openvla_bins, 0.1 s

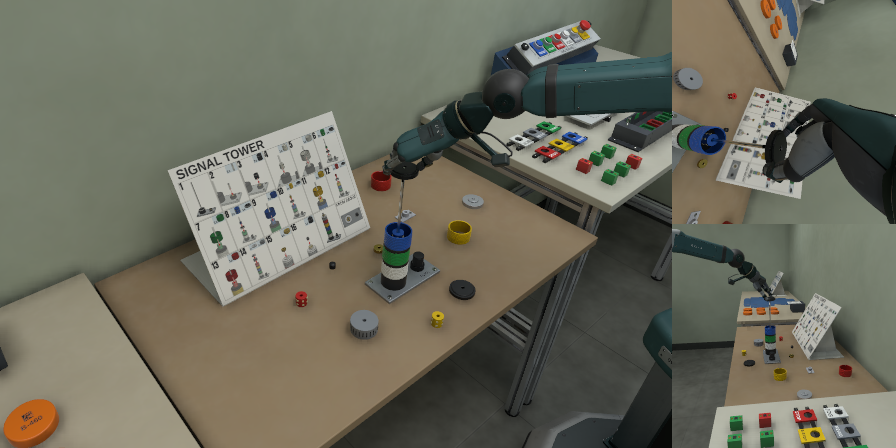R 128 -105 1005, -16 32 93, -96 16 -22, 33, tips 15 14 124, 15 79 125, 6 45 63. Base. Camera 827, 1 -80 -61

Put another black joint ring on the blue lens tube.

128 135 133 128 128 128 46 128 128 128 128 128 128 128 128 128 128 128 128
